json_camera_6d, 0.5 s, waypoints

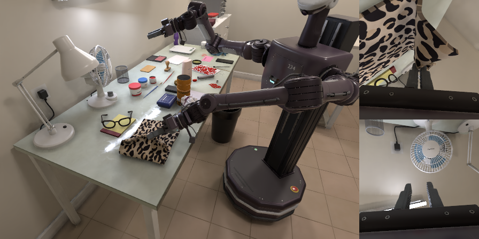R -149 -429 1022, -94 26 20, 0 60 -80, 30. L -116 68 801, -89 45 8, -16 -14 -98, 4. Camera 631, 1 -80 -60
{"right": {"position": [-0.149, -0.429, 1.022], "rotation": [0.333, 0.754, 0.566, -0.002, 0.601, -0.799], "gripper": 0.030}, "left": {"position": [-0.116, 0.068, 0.801], "rotation": [0.430, 0.882, -0.194, -0.156, -0.140, -0.978], "gripper": 0.004}}

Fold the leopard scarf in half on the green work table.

{"right": {"position": [-0.149, -0.429, 1.022], "rotation": [0.333, 0.754, 0.566, -0.002, 0.601, -0.799], "gripper": 0.030}, "left": {"position": [-0.103, 0.048, 0.836], "rotation": [0.408, 0.853, -0.325, -0.169, -0.279, -0.945], "gripper": 0.000}}
